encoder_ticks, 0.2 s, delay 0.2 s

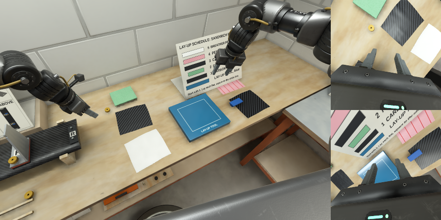R joints 96 44 -102 73 -71 1 -46, 648 -411 201, 23 2 -97, -23 -97 -8, 52. L joints 97 34 -115 96 -49 2 -83, 591 197 151, 19 -28 -94, -82 -57 1, 52. Torso joints 810. Base. Head -13 52. Camera 124 -18 679, 60 -14 -79, -23 -97 0
3145,2545,883,2883,1235,2062,1525,52,3152,2435,741,3138,1492,2070,1105,52,810,0,0,2048,1897,2640

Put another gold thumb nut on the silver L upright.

3067,2558,867,2739,1221,2096,1786,59,3052,2310,761,2900,1502,2014,1270,55,809,0,0,2048,1896,2640
